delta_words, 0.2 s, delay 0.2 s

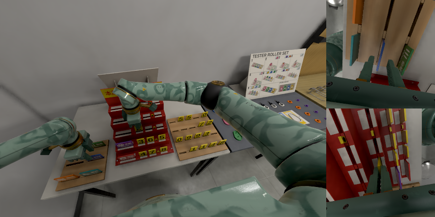R -121 442 293, 0 100 0, 22 0 -97, 4. L -344 521 188, -1 100 0, -22 0 98, 30. Base. Camera 592, 0 74 68, 100 0 0

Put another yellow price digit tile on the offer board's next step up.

R right 1 down 7 away 1 tipaway 0 close 4 B500500500
